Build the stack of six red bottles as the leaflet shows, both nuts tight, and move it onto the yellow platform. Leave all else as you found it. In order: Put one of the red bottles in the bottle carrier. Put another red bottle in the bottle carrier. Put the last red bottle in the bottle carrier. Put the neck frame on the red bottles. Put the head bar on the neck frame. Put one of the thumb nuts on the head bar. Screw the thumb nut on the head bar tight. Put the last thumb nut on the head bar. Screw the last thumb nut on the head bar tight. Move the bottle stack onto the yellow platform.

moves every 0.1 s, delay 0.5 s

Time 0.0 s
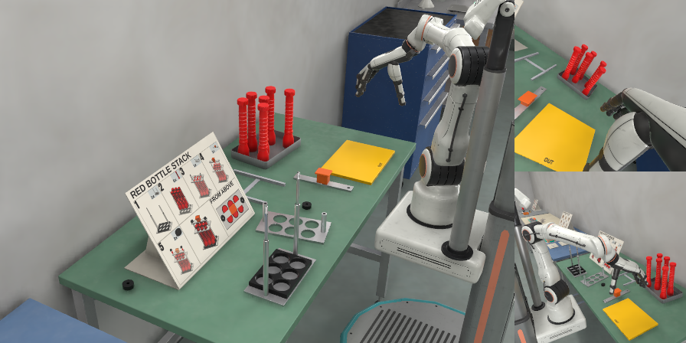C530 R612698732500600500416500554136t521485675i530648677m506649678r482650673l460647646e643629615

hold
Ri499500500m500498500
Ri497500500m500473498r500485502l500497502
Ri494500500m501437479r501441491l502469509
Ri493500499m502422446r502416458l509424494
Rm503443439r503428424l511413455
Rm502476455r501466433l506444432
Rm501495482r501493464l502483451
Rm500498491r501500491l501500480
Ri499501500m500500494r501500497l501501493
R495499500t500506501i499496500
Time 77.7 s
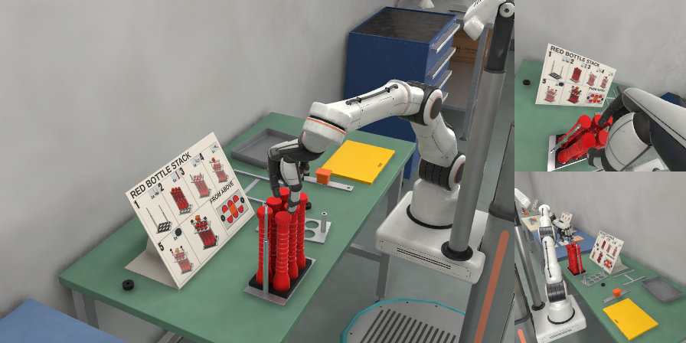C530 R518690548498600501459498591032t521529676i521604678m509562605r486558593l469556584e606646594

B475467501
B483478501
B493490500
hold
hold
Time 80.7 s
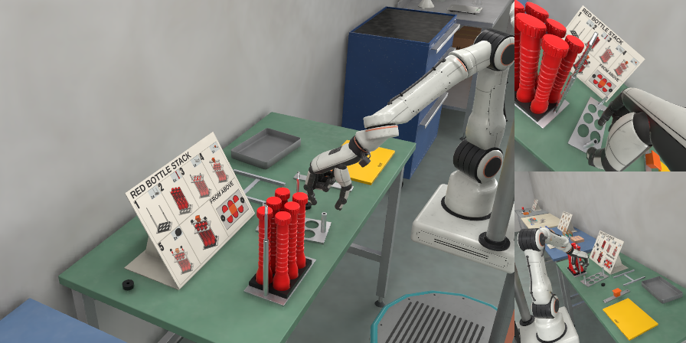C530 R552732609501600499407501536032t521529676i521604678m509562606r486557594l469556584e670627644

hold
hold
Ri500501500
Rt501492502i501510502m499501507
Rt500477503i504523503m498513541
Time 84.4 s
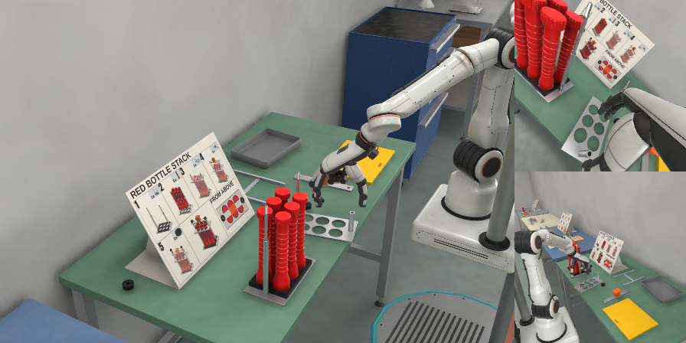C530 R565734614514599495406515531106t521506676i533634678m509633678r486557594l469556584e678627648

Rt500508500i500488500m500488500
Rt500508500i500488500m500489500
Rt500501500i500498500m500498500
Rt501512498i500494499m500494498r500501497l501500497
Rt500501500i500497500m500498500r500501500l501500500
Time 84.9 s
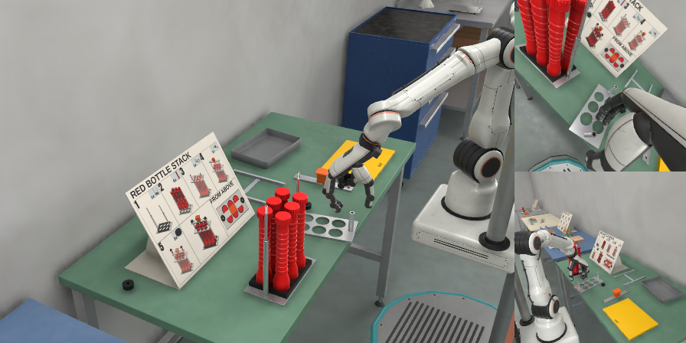C530 R574737614526596492408527529069t521524676i533615678m509614678r486557594l469556584e679627648

Rt500506499i500494499m500496499r500500499l501500500
Rt500496501i500500501m500501501r500500502l500500502
R500507500m500500501
R500516500t500497501i500501500
R500522501500500499500
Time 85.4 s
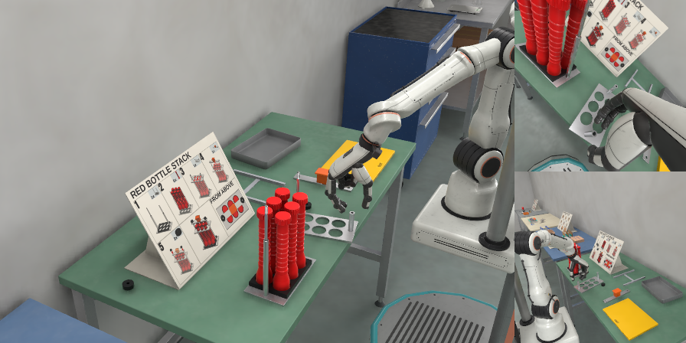C530 R574737614526596492408527529047t521533676i533602678m509601678r486557593l470556584e679627648

R501522501
R501518501
R501512501
R501505501
hold
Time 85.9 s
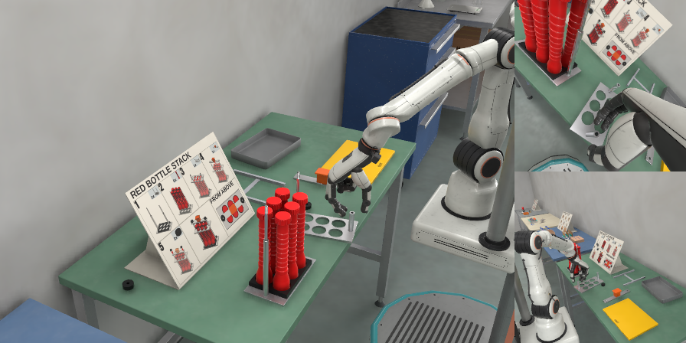C530 R574742614526596492408528529043t522534677i533599678m509599678r486557594l470556585e677627647

hold
Rt500503500i500499501m500497500
Rt500506500i500496501m500494500
Ri500495500
Rt500505500i500493500m500494500
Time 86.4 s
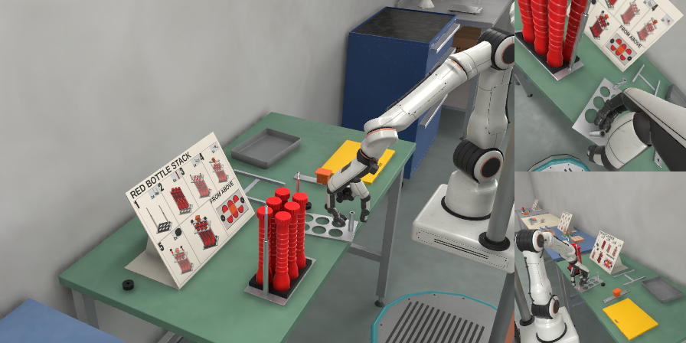C530 R574749614527596492409528529043t521534677i533599678m509599678r486557594l470556585e673627646

Rt500504500i500493500m500494500
Rt500504500i500494500m500494500
Rt500504500i500493500m500494500
Rt500504500i500493500m500494500
Rt499504500i500494500m500494500
Rt499505500i500493499m500499499
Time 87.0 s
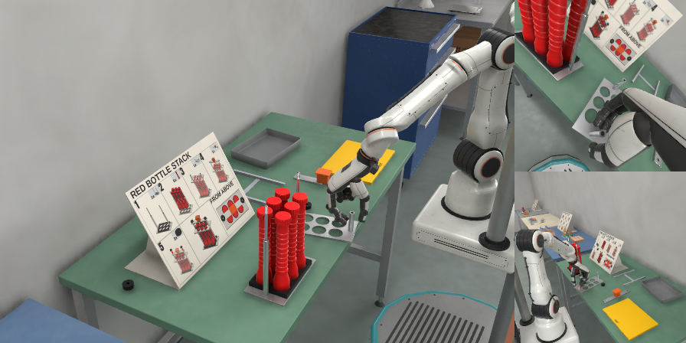C530 R574749614527596492409528529031t522540677i533594678m509592678r486557594l470556585e673627646

Rt500505500i500498499m500500499
Rt500505500
Rt500505500
Rt500502499i500499500m500499500
Rt501506498i499496499m500497499r500500497l500500498
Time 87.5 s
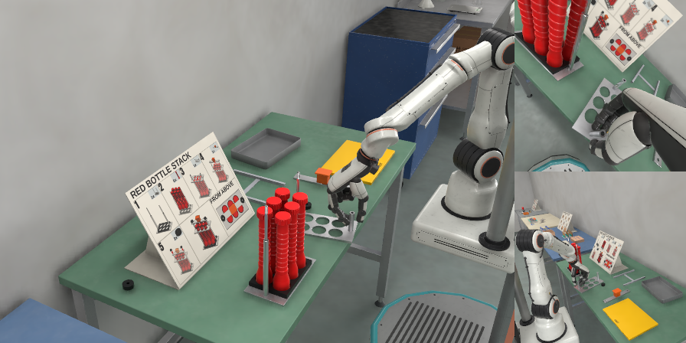C530 R574749614527596492408528529016t522546677i534583679m509584679r486557594l470556585e673627646

Rt501510496i499493498m500495498r500500496l501500496
Rr500500496
Rt501512496i499494498m500495498r500500496l501501496
Rt501512496r500500496l501501496
Rm500494497r500500496
Rr500501496l500501497
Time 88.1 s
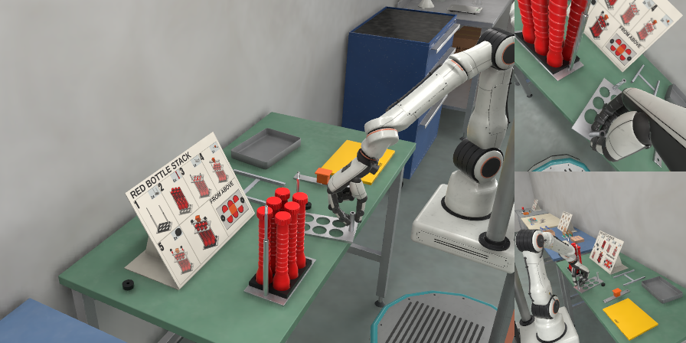C530 R574749614527596492409528529009t521551677i534581678m509583678r486557593l470556584e673627646

Ri498494498r499501496l500501497
R500494502500500502500
R499489502501500503500r499501496l500501497
R497481502501500506500
R494475503502500508500
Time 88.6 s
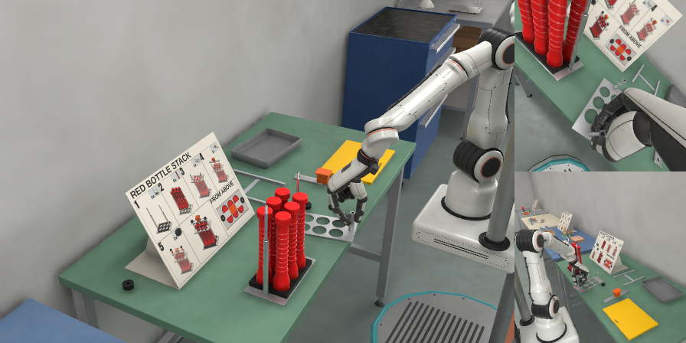C530 R574749614527596492408528529007t522553676i534579678m509582677r486557586l471557578e673627646

R492470504503500508500t501512496i498492497m499494497r500502499l500501499
R491470503503500509500t501513496i498491497m499492497r500502499
R488470503503500509500t501514495i498490496m499491496r500502499
R486471504503500508500t501513496
R485471505502500506500t502514495i498491497m500491496
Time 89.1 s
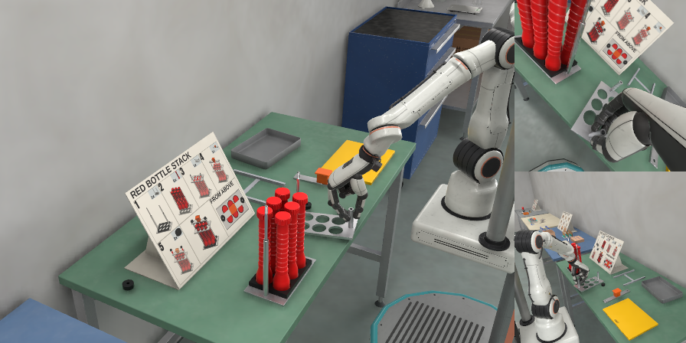C530 R573745615521597493407522530006t522554675i534580678m509582677r486558581l469559574e677627647

R486470505501500505500
R490472504501500504500
R495474502t501508498i498492497m501492496
R498480501t501503500i498494498m501494497r500500501l501499501
R500486502t500498501i499497499m501497498r500499503l501498503
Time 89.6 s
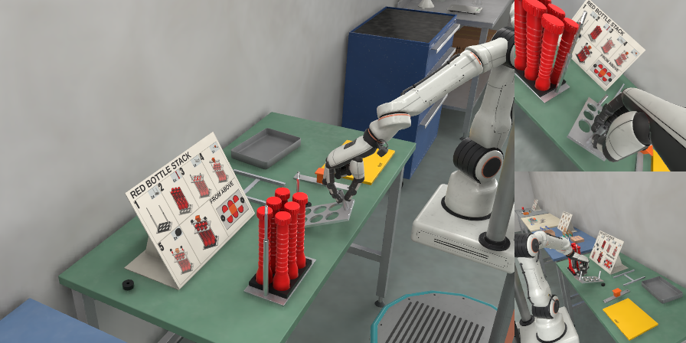C530 R566730617506600498405506530002t521557674i534579678m508583678r486560580l469560573e685627651

R500493502r500499505l501498504
hold
Rr500499504l501499503
hold
Rr500499502l501499502
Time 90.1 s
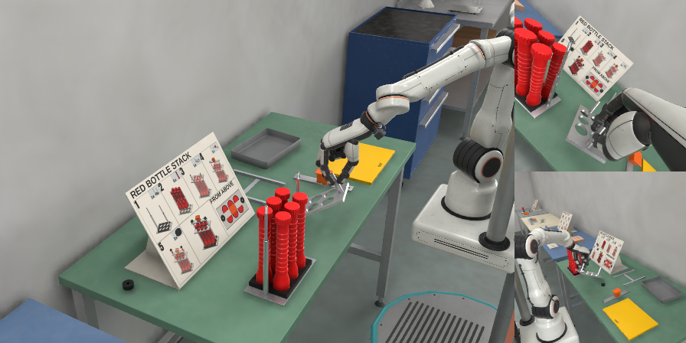C530 R561716618501600499405501531003t522558674i535581678m509584679r486560580l469559573e687628651

R499497505501499501500
R496495512501498502500
R492493523500495502500
R489492533499492501500
R486491540500489501500
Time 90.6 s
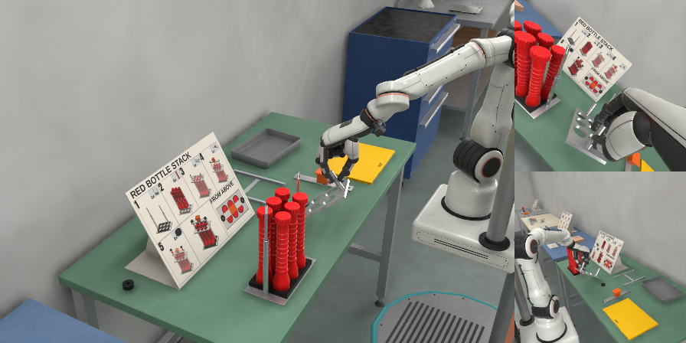C530 R561715618501600499405501531006t522556675i535582679m509585679r486558586l470557578e687628651

R485490542500488501500
R485491542500487501500
R485492539501486502500
R485494538501486502500
R485497538500486502500
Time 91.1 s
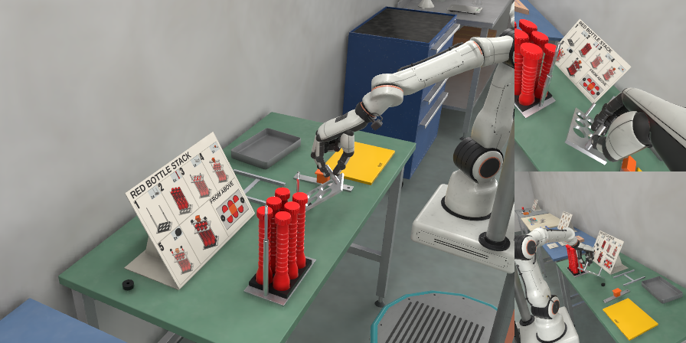C530 R558713625500600500403500525006t522556675i535582679m509585679r486558587l470556579e688628650

R486499539500485502500
R485499540501483501500
R483498541501482501500
R481498543500482501500
R481499542500482501500
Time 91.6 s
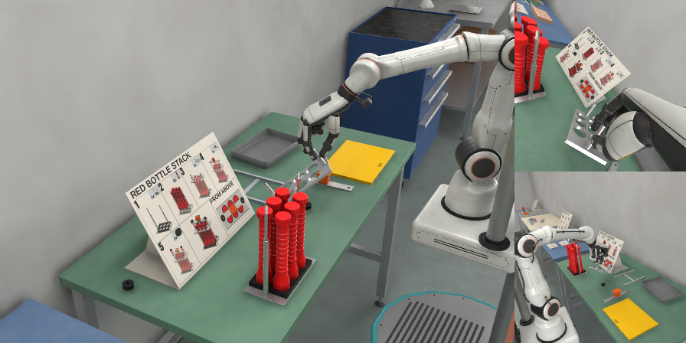C530 R548710648501600500400501497006t522555675i535582679m509585679r486558587l470556579e682627646

R479500541500482501500
R477500540500482501500
R473500540500482501500
R470500536499483501500
R468501527499485501500
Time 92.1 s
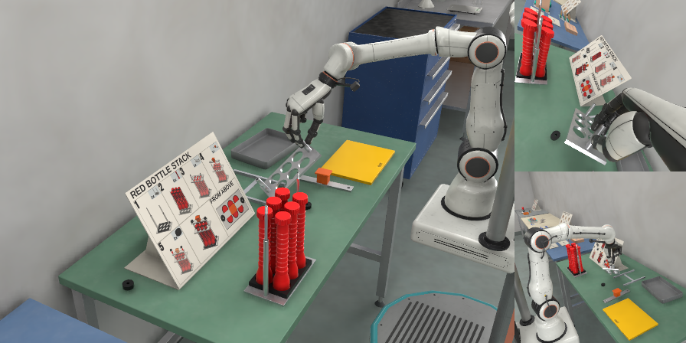C530 R539710670500600500406501466006t522555675i535582679m509585679r486558587l470556579e663627651

R467502516500487501500
R467502499501488501500
R468503483500490501500
R473504476500491501500
R480506478500493501500
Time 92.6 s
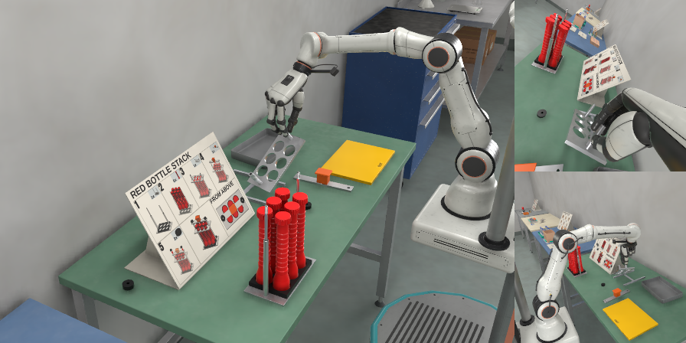C530 R524710692500600500424500436007t522555675i535582679m509585679r486558587l470556579e637638667

R489510486500496502500
R496514494
R502519503
R506524511499500501500
R509525516
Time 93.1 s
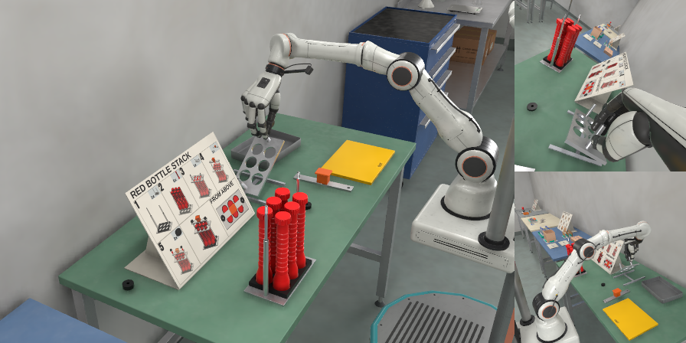C530 R508713691500600500438501421007t522555675i535582679m509585679r486558587l470556579e616655675

R510524517r500500501
R510523516m500497499
R510524515t500503499i499497499m500497499
R509524513t501504499i499497499m500497499r500500499
R507523511t501505499i499496499m500496499l500501499
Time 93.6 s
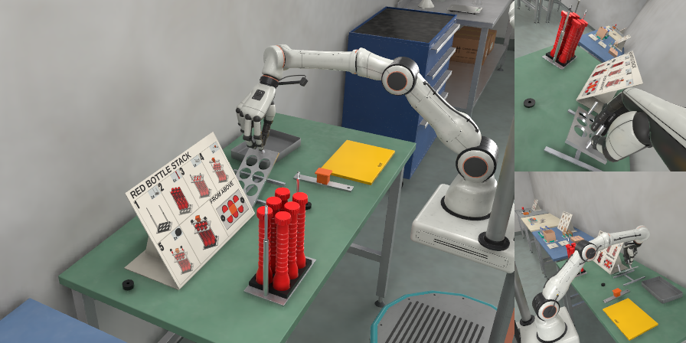C530 R504723688500600501443501418006t521555675i535581678m509584678r486558587l470556579e614658675

R505520507t501506498m500496498r499501498
R504516505t500507498i498495498m500496498l500501498
R504511503500500500500t501509497i498495498m500495498r500501498
R503508502t501510497r500500498l500500498
R502504501t501511497i499494498r500501498
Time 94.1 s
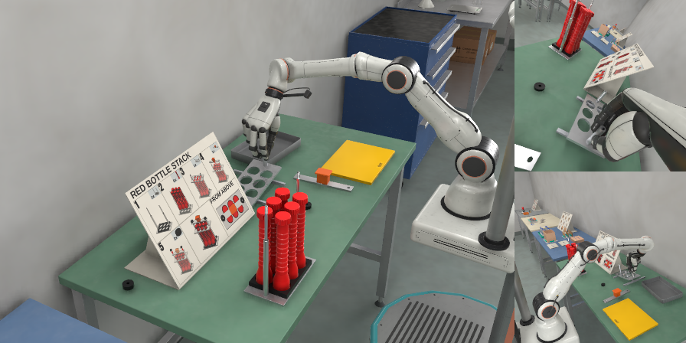C530 R509737696499600500443500418004t522555675i534580678m509582678r486558588l470556579e615658678

Rt501512497m500495498r500501498l500501498
Rt501512496i498493498m500494498r500501498
Rt501513496r500501498
R502504501t501514495i498492497m500493497l500500499
R502503501t500509497i499496498m500496498r499500500l501500500
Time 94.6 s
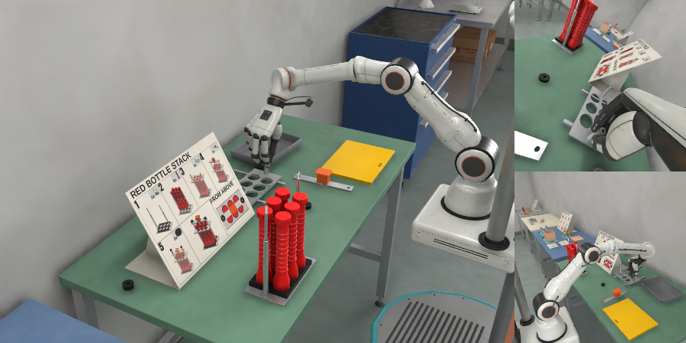C530 R510745699499600500443499418003t522555675i534579678m508581677r486559585l470557577e614660680

Rt500494500i500508500m500506500r500497504l500499502
R502502500t499481501i500512500m500513500r500495507l501498508
R502500500t499477501i500514500m501517501r500498509l500498505
R501493500500502499500t499483501i499516500m501515501
R501485500500506500500i499510501m500507501r500501505l500500502
R501476499500513500500m500501500
R501467498500521500500l501500502
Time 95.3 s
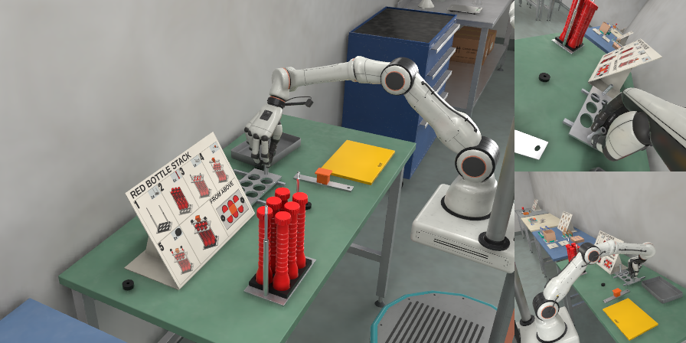C530 R510746699499600500443499418007t522554675i534582677m508584677r486558584l469558576e614660680

R500463495500526500500i500499500m500499500l501500502
R499466493501527501500
R496471491501528501500
R493475487501528501500l500499501
R491483483501527500500
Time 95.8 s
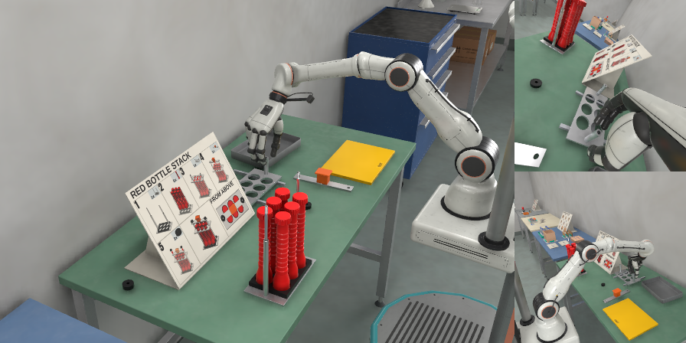C530 R510739699500600500431500427044t521534677i533600678m509599678r486557594l469556582e617656679

R490489480501526500500
R490496480501525501500
R491501480501523501500
R492507480501521500500
R492513482501521500500
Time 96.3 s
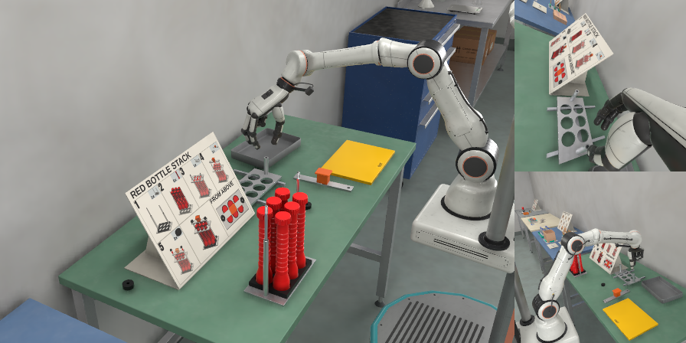C530 R508723694500600500404500472044t521534677i533599678m509599678r486557594l470556584e630642668

R493518486501520501500
R495521488501519501500
R497522491502517500500
R498519494502513500500
R499514497501508500500
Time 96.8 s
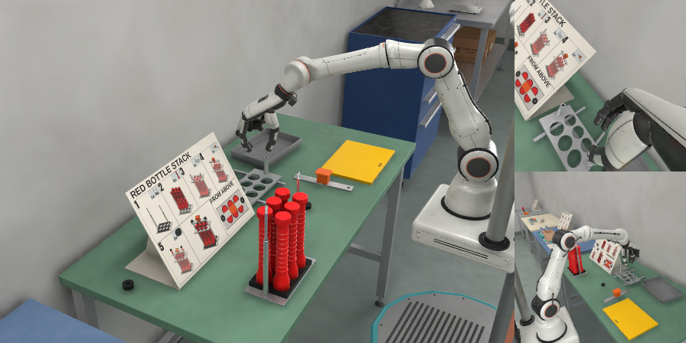C530 R502724684501600499401501516044t521534677i533599678m509599678r486557594l469555585e633638658

R500508499501504500500
hold
hold
hold
hold
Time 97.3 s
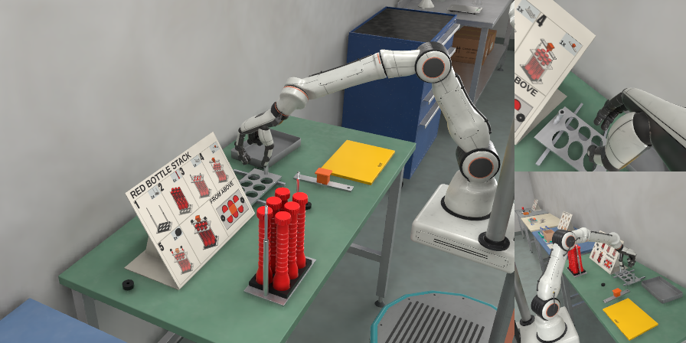C530 R499735679500600500411500546044t521534677i533599678m509599678r486557594l469555585e630639654

hold
R502499500
hold
hold
R502499500
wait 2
Rt500496501i500506501m500502500
Rt500482503i500518503m500514502r500498514l500500503
Rt500465502i498536502m499529503r498511550l502499533
Rt501460499i497537499m497536502r495556575l497529564
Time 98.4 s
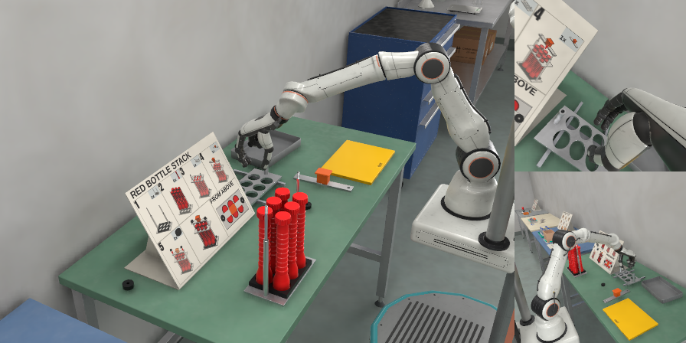C530 R500736679500600500412500548044t521534677i533599678m509599678r486557594l469555585e629640653

Rt501470496i497530495m497536498r496593561l489578560
Rt500483496l488585530
Ri499507498r501536504l492561498
Rr501512498l500524491
Rm500501500l501509495
hold
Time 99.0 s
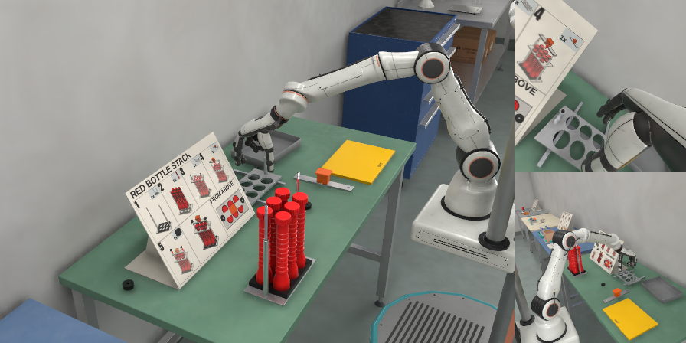C530 R500736679500600500412500548107t521502679i532633681m508626681r484568646l471555620e629640653

R501499500t500505502i500498501m500498500r500500499l500502499
R500504499i500495501m500495500r500495499
R498511499i500495501
R497519499499501500500t500503501i500501500m500501500r500497500
R497525499499502500500t500510502i500501500m499500500
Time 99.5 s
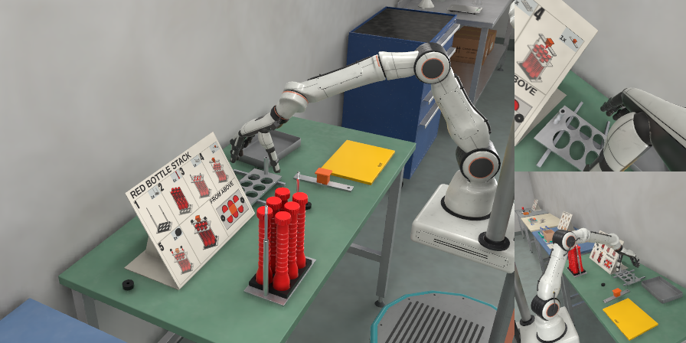C530 R500736679500600500412500548136t521485675i530649677m506649678r482648674l461642649e629640653

R499527499500502501500t500499500i500505498m500499500
R501526499500502501500t500504501i500501500m500497500
R501522500t500511502i500497501m500495500
R501520500t501520503i500495501m500494500
R501515499t501515502
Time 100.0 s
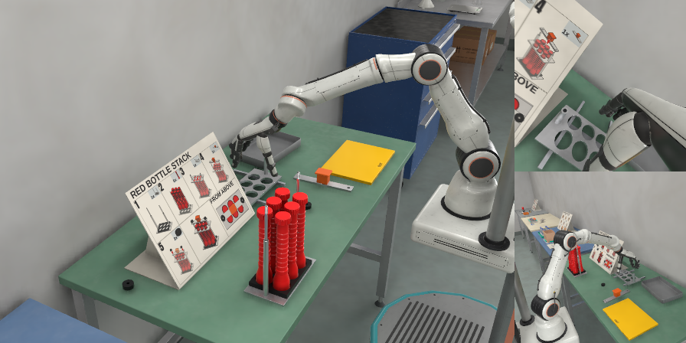C530 R498741678500600500412500548130t521490677i529639680m506645678r482645672l461642648e626641653

R501509500t500487497i500506498m500501500r500499500l499501500
R501504501t500482496i501507498m500505500
Rt500480496i501507498
R501498500t500493498i500502499
Rt501500500
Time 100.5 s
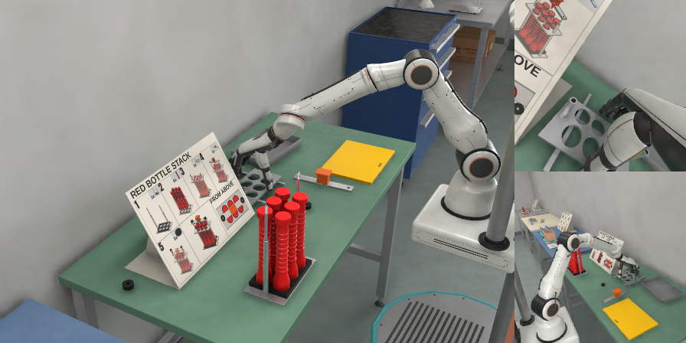C530 R498755678500600499414500551115t521503680i529638680m506641678r482644673l461642648e621645653

Rt500503501i500499500
hold
Rt500507501i500494501m500495500r500495500
Rt500512500i500489500m500490500r500489500l501495502
Rt500512500i500488500m500488500r500488500l501494503
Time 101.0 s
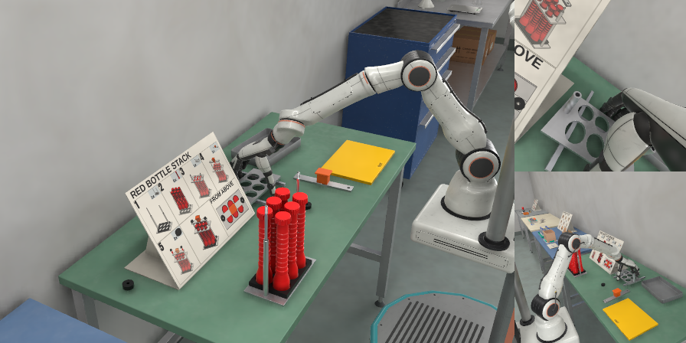C530 R497758677500600499414500550136t521486675i530645678m506643678r482644673l460643648e620646654

Rt500499500i500502500m500501500r500497500
Rt500505502i500501501m500502500
Rt500521502i500491502m500493500r500497500l500498501
Rt501537499i499479500m500487499l500495502
Ri499482500l500494502
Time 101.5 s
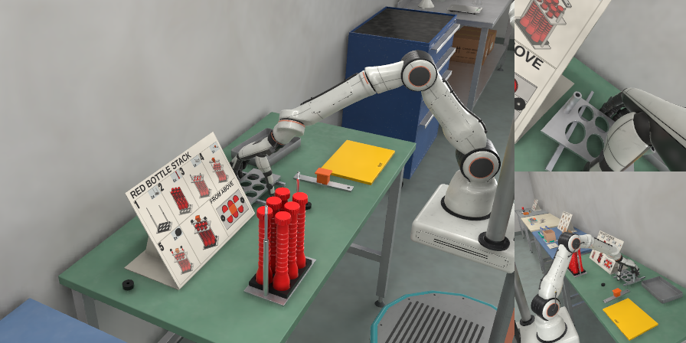C530 R497758677500600500414500550121t522495677i530638679m506639678r483639673l460642649e620646654

Rr500495501
Rm500491500r500494501
Rt500530499
Rr500496500
hold
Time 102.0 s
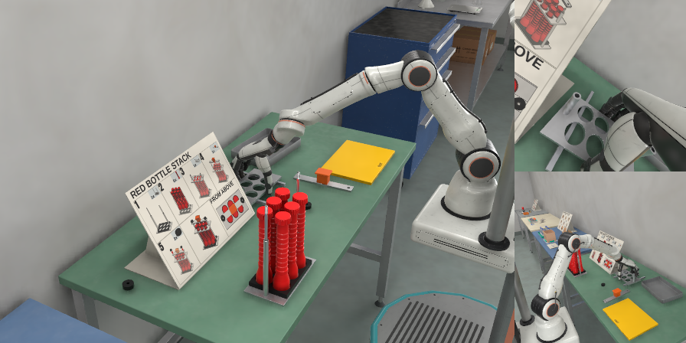C530 R498758677500600500414500550108t522504678i530633679m506634678r482634672l461636652e620646654

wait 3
R501497500
hold
R501497501
R501497501
Rt498530499i500483501r501495500
hold
R502495500
R502491501
R501485501
R501480501
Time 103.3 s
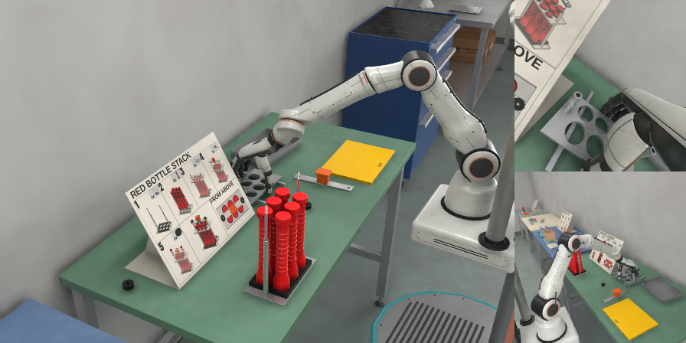C530 R497758678500600500414500550108t522504677i529633678m505633678r482633672l461631653e620646654

R501478500
R501479500
R501484500
R501489500
hold
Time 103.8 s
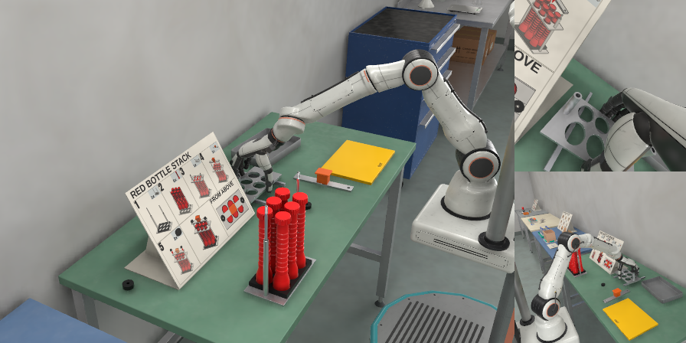C530 R498756678500600499414500550108t521504677i529633678m505633678r482633672l461631653e621645653

R501496500
hold
hold
hold
hold
